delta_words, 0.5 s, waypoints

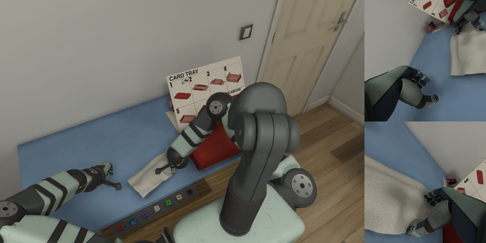R -50 897 627, -2 100 5, -27 -5 96, 74, tips 12 -3 104, 18 83 105, 3 84 105, -11 82 103. L -279 813 500, -1 100 7, 4 7 -100, 35, tips 13 -16 104, 17 -63 105, 3 -64 105, -10 -64 102. Base. Camera 911, 0 71 71, 100 0 0

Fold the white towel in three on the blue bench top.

R right 4 up 7 near 7 tipaway 0 open 6t501488497i500508499m500511499r500509499 L right 0t500500501i500500500m500500500r500500500 B500500500
